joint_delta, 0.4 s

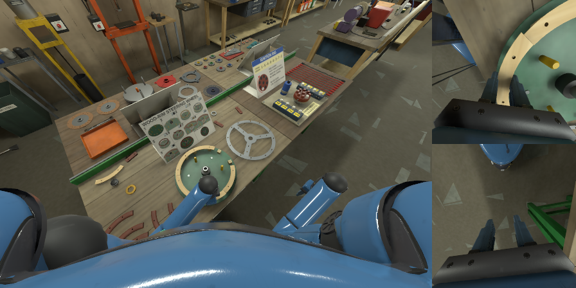R joints 50 -8 121 0 -113 0, 269 -441 101, 0 0 -100, 77 64 0, 40. L joints -44 -12 119 0 -107 -36, 278 25 70, 0 0 -100, 98 18 0, 26. Torso joints 789. Base. Camera 101 -2 848, 55 -1 -83, -2 -100 0

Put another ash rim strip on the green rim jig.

L503500491501511497474 B500500500
